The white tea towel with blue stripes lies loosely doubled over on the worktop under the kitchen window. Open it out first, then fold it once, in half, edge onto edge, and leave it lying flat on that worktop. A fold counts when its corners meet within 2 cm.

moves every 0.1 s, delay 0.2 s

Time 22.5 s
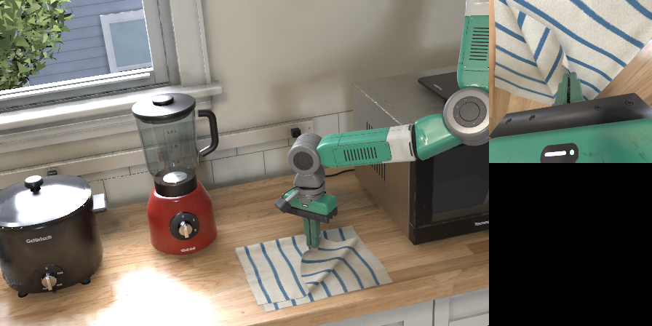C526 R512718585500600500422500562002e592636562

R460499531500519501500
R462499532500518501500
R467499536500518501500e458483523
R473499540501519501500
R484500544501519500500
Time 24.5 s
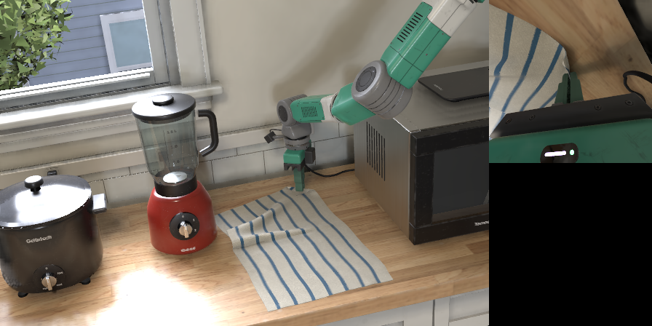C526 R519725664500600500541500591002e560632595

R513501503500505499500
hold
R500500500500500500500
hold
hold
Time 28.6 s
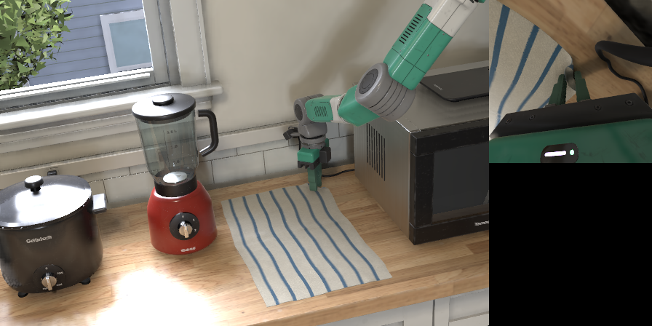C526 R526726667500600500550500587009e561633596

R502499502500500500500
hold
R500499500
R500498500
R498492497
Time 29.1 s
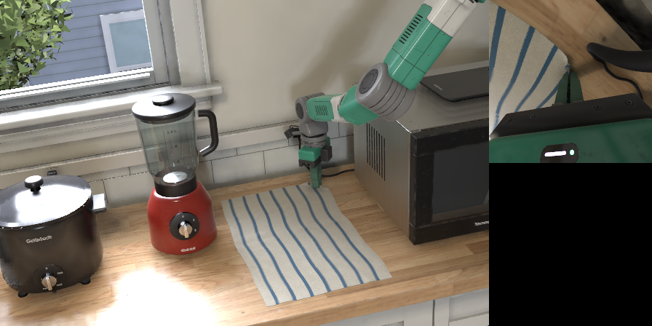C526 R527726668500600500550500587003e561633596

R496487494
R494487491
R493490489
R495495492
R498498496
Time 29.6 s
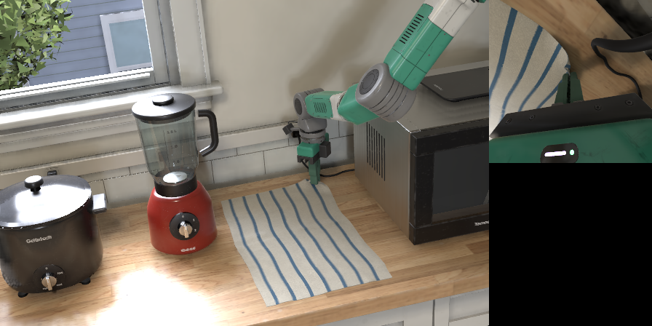C526 R525721665500600500550500587003e561632592

hold
R500500500
hold
R497499495
R490495485
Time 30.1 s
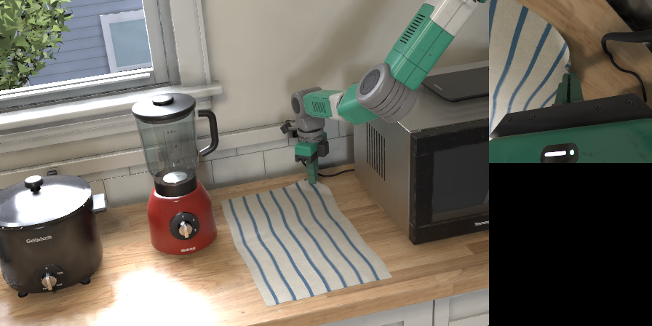C526 R524720664500600500550500587003e561632591

R482493474e496492482
R476495465e496490478
R472497459e498490477
R471499457e499491478
R471499457e499491480
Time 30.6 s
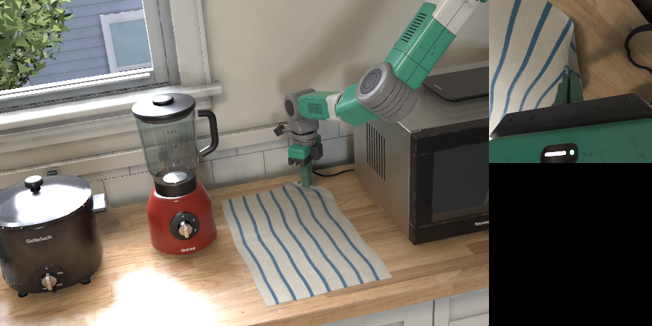C526 R517718652500600500550500587003e560628582

R471500457499499500500e499491482
R472500458500495501500e500492485
R472500459500488501500
R473500460500483500500
R474500462499482500500
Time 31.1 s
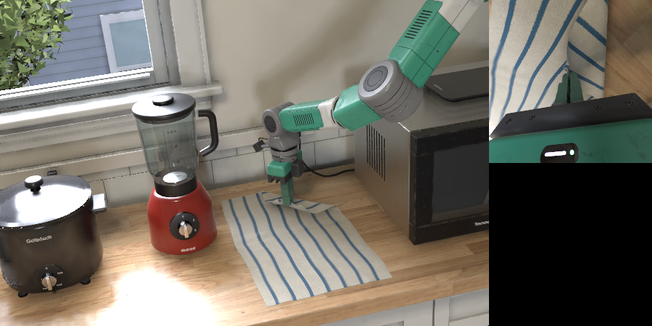C526 R503718629500600500546500589003e560624573

R476500460499482500500
R478500460500482501500
R484500458500482501500e503497489
R493500456500482500500e507497484
R503499454500482500500e514500479
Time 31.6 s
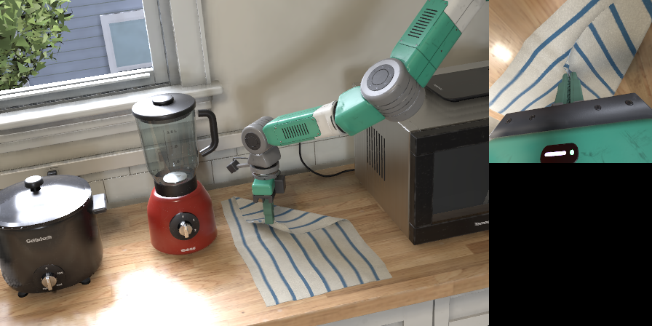C526 R491718607500600500514500599002e561623570

R512500456500482500500e522504476
R519500458499481500500e528506475
R525501461499481500500e532507475
R529501464500482500500
R532500466500482500500
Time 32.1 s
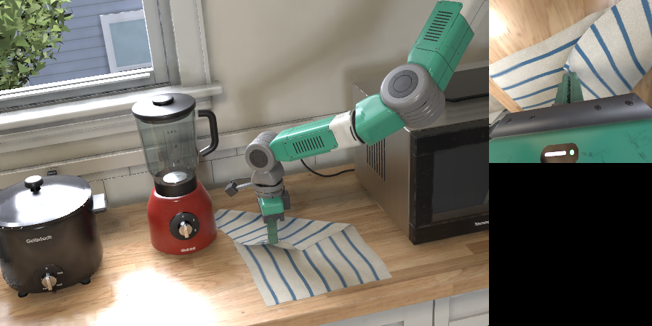C526 R496718585500600500481500598002e573625558

R535500470500482499500
R539501473500482499500
R541500477500482500500e545506487
R542499481500482500500e545504489
R543499484500482499500e546504493
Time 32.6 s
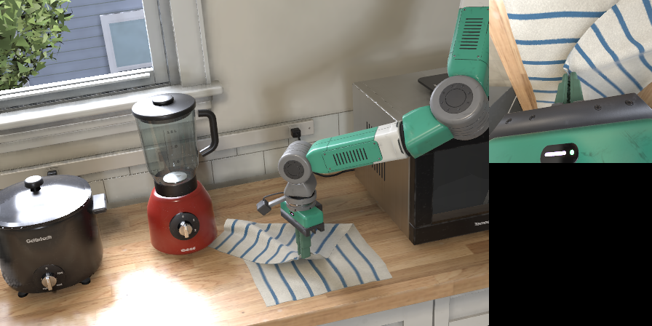C526 R515718569500600500450500587002e597629550

R545500487500482499500e547505496
R545499491500482499500e547503499
R544499496500483500500e546502501
R539500499500485500500
R531500502500488499500
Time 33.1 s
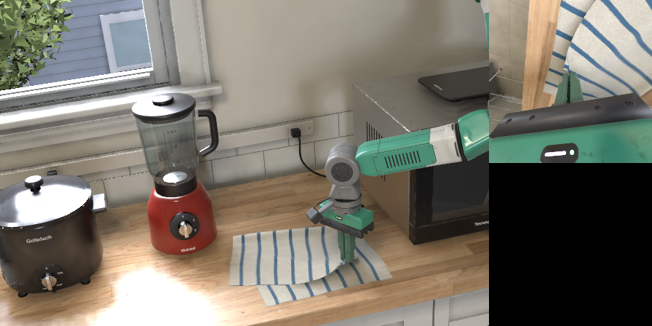C526 R538717563500600500425500566002e622631549

R519500502500492499500
hold
R502500500
hold
hold
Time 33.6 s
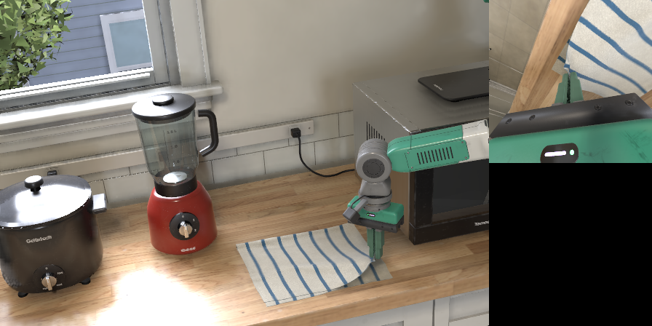C526 R550717564500600499415500553002e630631550

hold
R501496500
R502491500
R503489500
R502490501
R502494501
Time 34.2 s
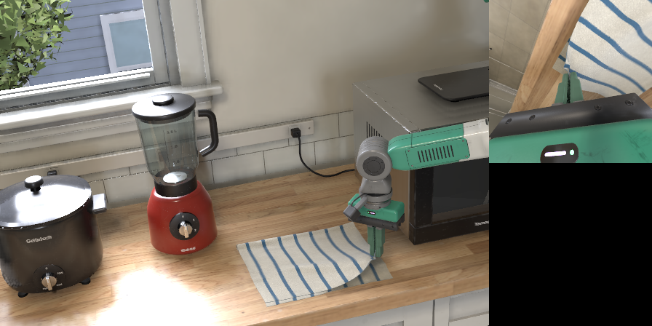C526 R550714564500600499415500553002e632630549

hold
hold
hold
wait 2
R499506498
R499512496
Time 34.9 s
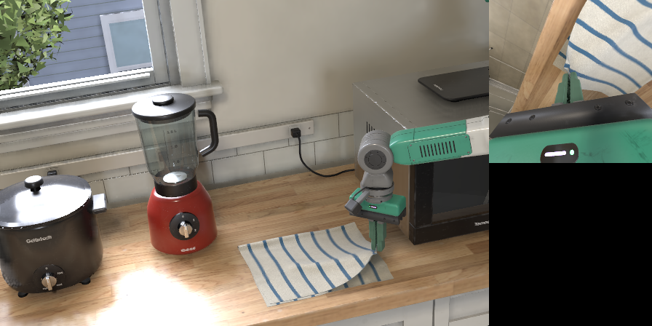C526 R551712564500600499416500553002e632629549

R500515495
R500516495
R499517496
R499517497
R500516497
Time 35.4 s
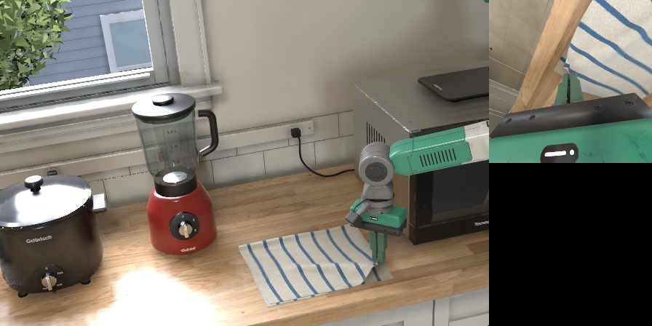C526 R550720562500600500416500554002e631631551

R500514497500500500521
R501509498
hold
R503500499
R504499497
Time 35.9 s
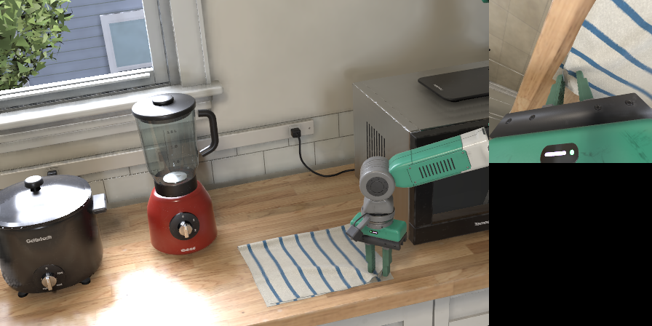C526 R551726561500600500416501554023e629632552

R507500495
R509500494
R512500492
R514500490
R512500492
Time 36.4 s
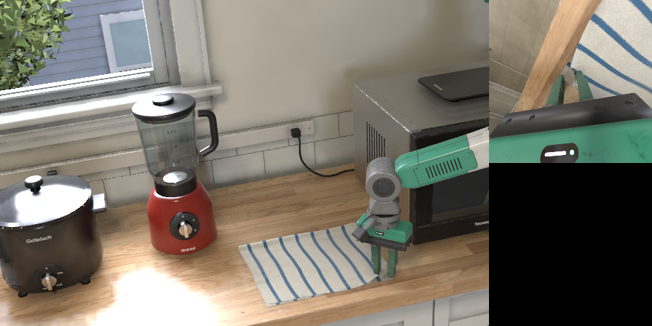C526 R555726559500600500416501554024e633631551

R507500496
R503502498
R501504499
hold
hold
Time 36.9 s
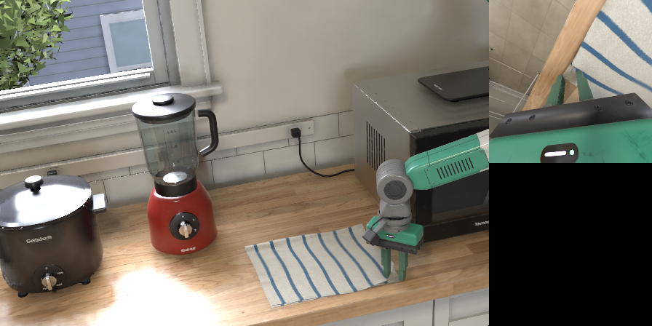C526 R558726556500600500416500554024e636630550

R500498500
R500491500500500500540
R500481500500503500540
R499473500500506500540
R495466501500508500540
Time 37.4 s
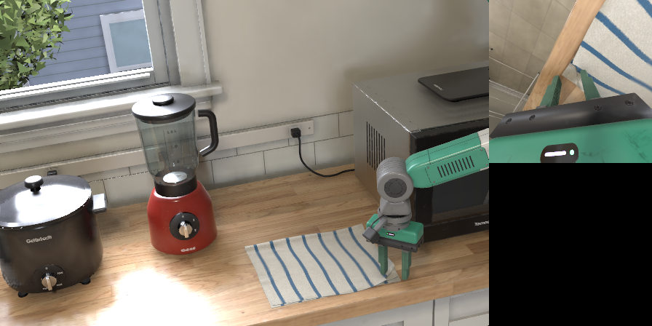C526 R558722557500600500416500555059e637628549

R490461504501510500532
R484460507501511500500
R479462508500511499500
R475467510500511499500
R474473510501510500500
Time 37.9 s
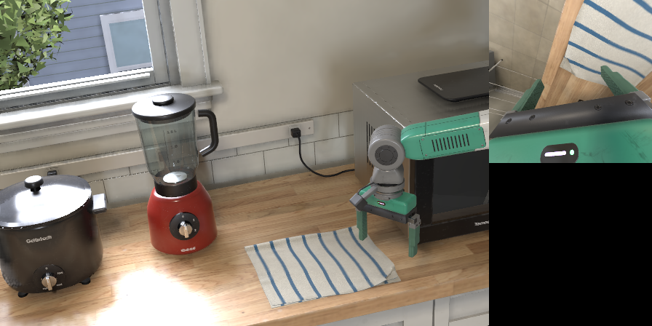C526 R552703559500600500427500569110e634622542

R479480508501507500500
R485486506500505500500e483495494
R492493503
R497498501
hold
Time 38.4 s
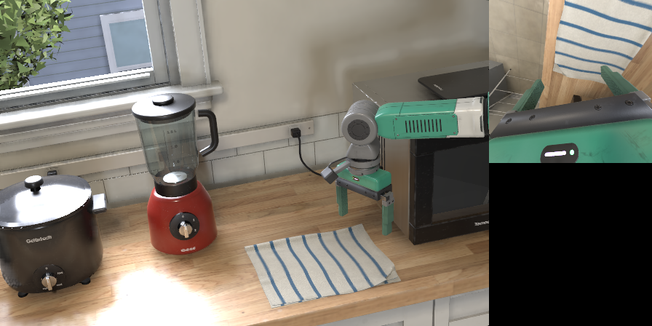C526 R543693562500600500436500577110e624619538

hold
hold
hold
hold
hold
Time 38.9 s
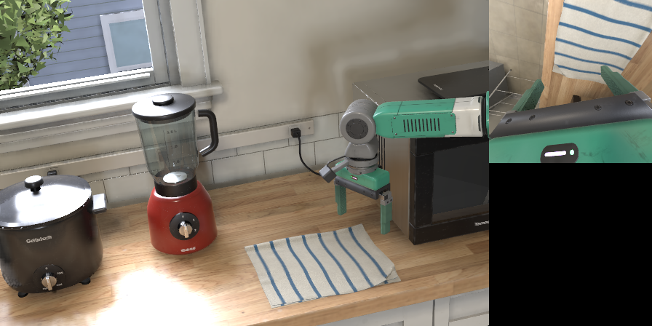C526 R542693562500600500436500577110e624619538

hold
hold
hold
hold
hold
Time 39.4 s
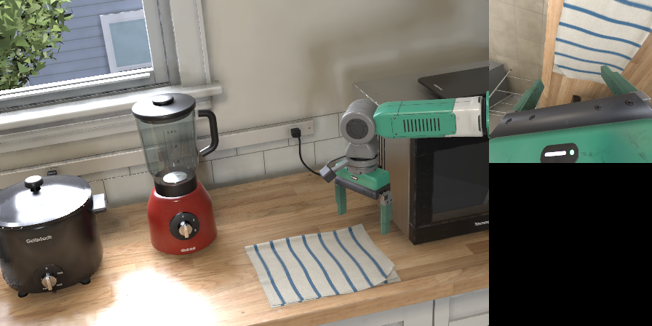C526 R542693562500600500436500577110e624619538

done
